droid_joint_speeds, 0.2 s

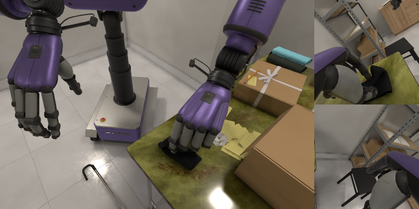R joints 101 15 -99 103 -123 82 -87, 751 34 914, 0 0 -100, 100 0 0, 168, tips 26 -19 216, 37 182 218, 7 183 219, -22 184 213, -49 181 180. L joints -47 134 8 108 114 16 -4, 779 451 801, 21 -14 -97, -83 49 -25, 8, tips 37 -65 219, 37 -123 220, 11 -76 130, -17 -71 116, -37 -68 104. Torso joints 399. Camera 1140 381 1355, -71 -5 -71, -9 100 1

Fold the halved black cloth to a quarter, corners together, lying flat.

[0.00, -0.01, 0.00, 0.00, 0.00, 0.00, 0.00, 0.00, 0.000, 0.000, 0.000, 0.000, 0.000, 0.000, 0.000, 0.000, 0.000, 0.000, 0.000, 0.000, 0.000, 0.000, 0.000, 0.07, 0.16, 0.01, -0.03, 0.10, -0.41, 0.09, 0.95, 0.000, 0.000, 0.000, 0.000, 0.000, 0.000, 0.000, 0.000, 0.000, 0.000, 0.000, 0.000, 0.000, 0.000, 0.000, 0.003]
